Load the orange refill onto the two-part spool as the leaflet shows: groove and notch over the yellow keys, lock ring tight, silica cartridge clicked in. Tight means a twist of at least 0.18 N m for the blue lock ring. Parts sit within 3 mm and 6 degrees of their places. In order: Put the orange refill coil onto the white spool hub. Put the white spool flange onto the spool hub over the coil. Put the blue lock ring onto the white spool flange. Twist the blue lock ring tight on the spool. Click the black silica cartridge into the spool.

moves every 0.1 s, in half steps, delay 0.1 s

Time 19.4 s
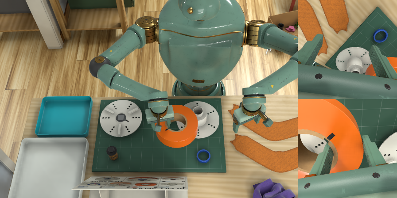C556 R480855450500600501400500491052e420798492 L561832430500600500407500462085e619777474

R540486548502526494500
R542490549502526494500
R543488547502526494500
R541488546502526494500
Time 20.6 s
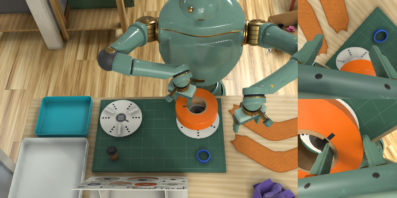C556 R504854477502600503412500548052e431785489 L561832430500600500407500462085e619776474

R517494519498510495500
R509494512498506495500
hold
hold
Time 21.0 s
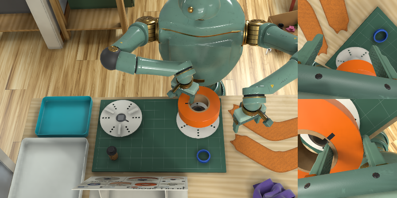C556 R506855481503600503416500554052e435782488 L561832430500600500407500462085e619776474

R502492501495500496500
hold
R501492503495500496500
R500492500
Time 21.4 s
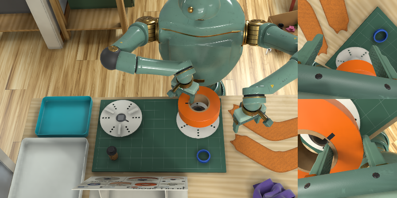C556 R506855481503600502416501554052e435782488 L561832430500600500407500462085e619776474

hold
hold
R501496503
R501502503
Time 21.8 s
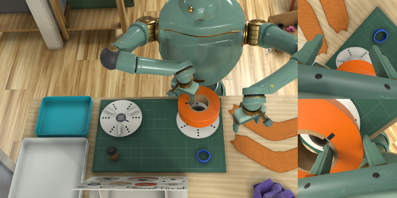C556 R506855481503600502416501554052e434782488 L561832430500600500407500462085e619776474

R499510504497500497500
R497516503
R499516502
R502512501e503518491 Le499500502
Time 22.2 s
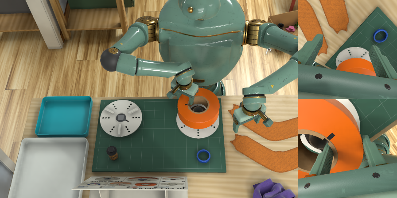C556 R506859481502600502416501554052e434784487 L561832430500600500407500462085e619776474

R502506501497500497500
R500502500
hold
R501494503
